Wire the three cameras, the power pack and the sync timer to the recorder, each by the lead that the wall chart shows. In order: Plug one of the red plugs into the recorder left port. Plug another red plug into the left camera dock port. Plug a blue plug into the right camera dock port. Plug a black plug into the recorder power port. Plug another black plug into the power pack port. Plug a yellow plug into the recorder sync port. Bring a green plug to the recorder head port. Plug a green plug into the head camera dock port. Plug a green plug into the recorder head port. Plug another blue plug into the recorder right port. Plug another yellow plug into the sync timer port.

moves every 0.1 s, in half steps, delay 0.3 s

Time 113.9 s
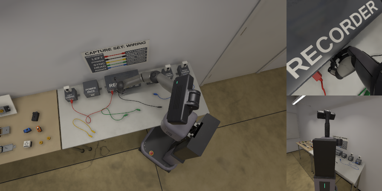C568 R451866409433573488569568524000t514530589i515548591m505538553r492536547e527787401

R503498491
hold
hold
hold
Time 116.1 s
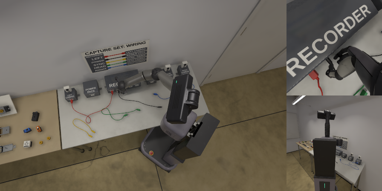C568 R455860408433574489570567524012t515522590i514557592m505536562r492534555e531781407

R522454427504502484500
R515472456
hold
hold
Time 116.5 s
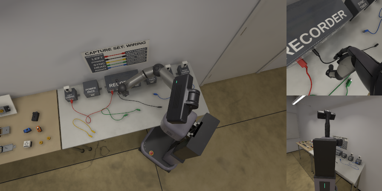C568 R461849395440580492576560525012t514522590i514557592m505536562r492534555e530774408

hold
R522498491500514494500
R549496483501528490500
R577496477500546483500
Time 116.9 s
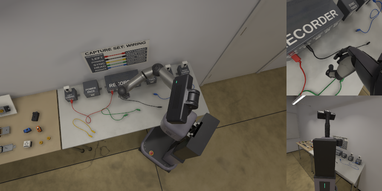C568 R462847391443582492578557525012t514522590i514557592m505536562r492534555e530774407

R591498474498558479500
R596502475497564475500
R591504477492568473500
R587508478490568473500
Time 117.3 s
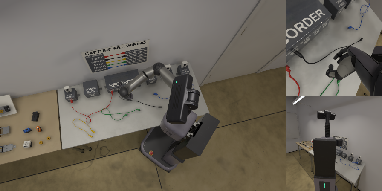C568 R474847389449586504586551506012t514522590i514557592m505536562r492534555e532773409

R584512481487570476500
R586516483485570478500
R587516484484570479500
R586516483481570482500
